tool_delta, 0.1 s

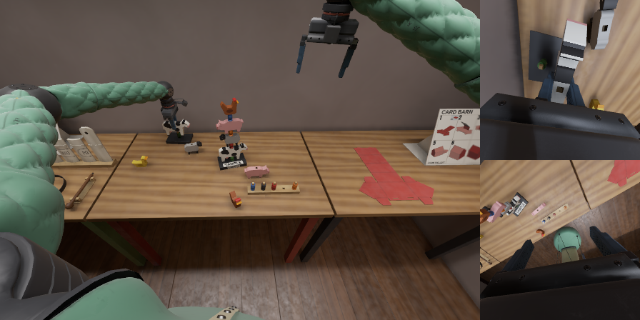R 237 193 573, 0 100 0, 96 0 -30, 110. L -373 601 883, 1 100 0, -5 0 -100, 24. Base. Camera 739, 0 70 71, 100 0 0

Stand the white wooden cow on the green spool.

R500500500 L486498513500500500476 B500500500
